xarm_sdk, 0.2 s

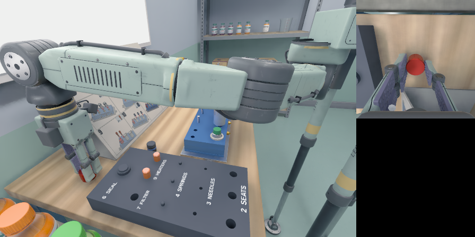R 754 387 -8, 0 0 -100, 100 0 0, 32. Base. Camera 434 593 277, 30 -82 -48, -95 -31 -6
arm.set_servo_cartesian([754.3, 387.5, -8.1, 179.8, 0.1, 90.3])
arm.set_gripper_position(226)
base.move(0.0, 0.0, 0.0)

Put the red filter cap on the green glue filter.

arm.set_servo_cartesian([753.4, 387.0, -2.1, 179.8, 0.1, 90.8])
arm.set_gripper_position(161)
base.move(0.0, 0.1, 0.0)
